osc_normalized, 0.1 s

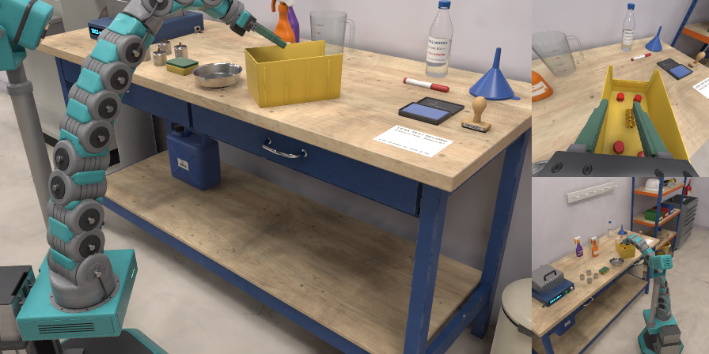R 600 323 801, 79 19 -59, 22 -98 -2, 45. Camera 527 -1165 1194, 1 88 -48, 100 -3 -3

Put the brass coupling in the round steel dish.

[0.050, -0.034, -0.058, -0.020, 0.080, 0.001, -0.20]
